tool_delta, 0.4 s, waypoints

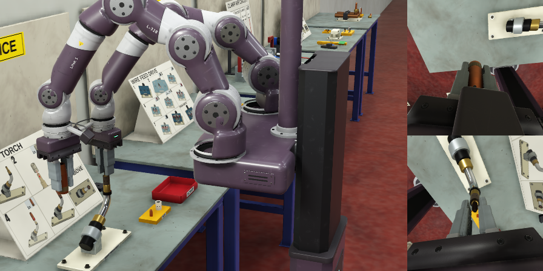R -285 651 1654, 0 100 0, -81 0 59, 17. L -348 585 1401, 0 100 0, 62 0 78, 25. Base. Camera 1668, 0 32 95, 100 1 0

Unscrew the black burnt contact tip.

R501500500500499559500 L500500500500500500475
